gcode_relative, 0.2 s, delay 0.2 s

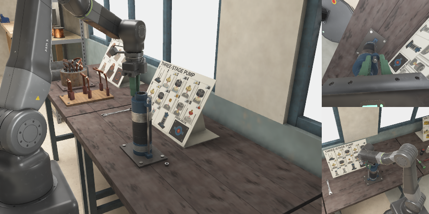R 493 205 242, 0 0 -100, 77 64 0, 21. Base. Camera 32 -769 606, 47 80 -37, 86 -51 0

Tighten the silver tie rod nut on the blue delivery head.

G91 G1 X0.0 Y0.0 Z0.0 A0.1 B-0.1 C7.3 S21.0
